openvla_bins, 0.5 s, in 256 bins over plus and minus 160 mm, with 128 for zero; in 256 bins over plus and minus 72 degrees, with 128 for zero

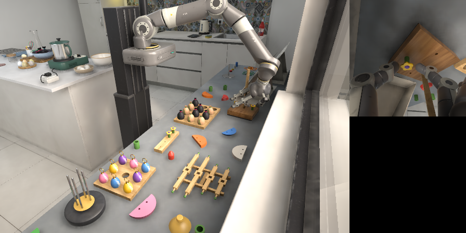R 465 -72 1304, 0 63 77, -100 -2 1, 34, tips 0 -30 176, 30 125 157, 0 28 178, -30 124 157. Base. Camera 1451, -3 -88 -48

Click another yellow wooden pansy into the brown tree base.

129 130 130 128 128 128 44 128 131 128 128 128 128 128 124 128 128 128 128 128 128 128
